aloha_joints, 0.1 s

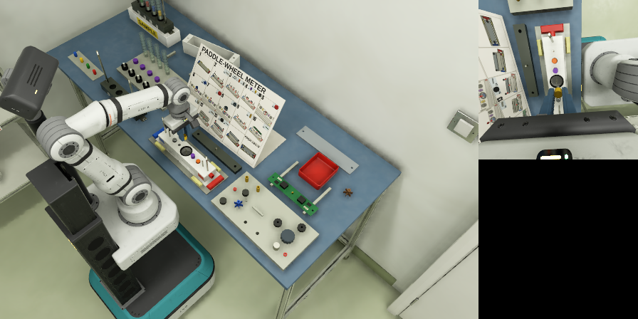R joints 4 -24 130 -1 74 -94, 297 -21 144, 0 -1 -100, -100 0 0, 15. Torso joints 352. Base. Camera -207 -819 1356, 39 40 -83, 72 -69 0
[0.075, -0.418, 2.267, -0.016, 1.293, -1.642, 0.13, 0.352, 0.000, 0.000, 0.000]

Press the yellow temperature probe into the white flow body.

[-0.092, -0.380, 2.339, -0.005, 1.184, -1.477, 0.08, 0.352, 0.000, 0.000, 0.000]
